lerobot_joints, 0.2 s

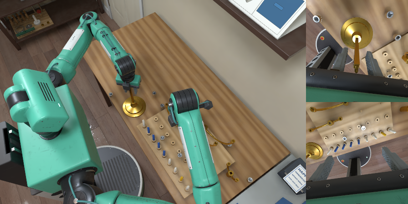R joints 96 36 -66 112 -74 114 -100, 480 -142 338, 0 0 -100, 0 -100 0, 110. L joints 87 52 -79 137 95 -97 138, 390 192 178, 0 0 -100, 80 -60 0, 41. Torso joints 630. Base. Camera 276 -408 1146, 17 45 -88, 91 -41 -3
{"right_j1.pos": 96.3, "right_j2.pos": 36.1, "right_j3.pos": -65.8, "right_j4.pos": 112.0, "right_j5.pos": -73.8, "right_j6.pos": 113.5, "right_j7.pos": -99.6, "right_grip.pos": 100, "left_j1.pos": 86.6, "left_j2.pos": 52.2, "left_j3.pos": -78.9, "left_j4.pos": 136.7, "left_j5.pos": 94.5, "left_j6.pos": -97.5, "left_j7.pos": 137.6, "left_grip.pos": 37, "t1.pos": 630.1, "forward.pos": 0.0, "left.pos": 0.0, "turn_left.pos": 0.0}

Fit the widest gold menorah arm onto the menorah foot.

{"right_j1.pos": 96.3, "right_j2.pos": 36.1, "right_j3.pos": -65.8, "right_j4.pos": 112.0, "right_j5.pos": -73.8, "right_j6.pos": 113.6, "right_j7.pos": -99.6, "right_grip.pos": 100, "left_j1.pos": 86.6, "left_j2.pos": 52.4, "left_j3.pos": -78.8, "left_j4.pos": 136.7, "left_j5.pos": 94.6, "left_j6.pos": -97.3, "left_j7.pos": 137.5, "left_grip.pos": 40, "t1.pos": 629.9, "forward.pos": 0.0, "left.pos": 0.0, "turn_left.pos": 0.0}
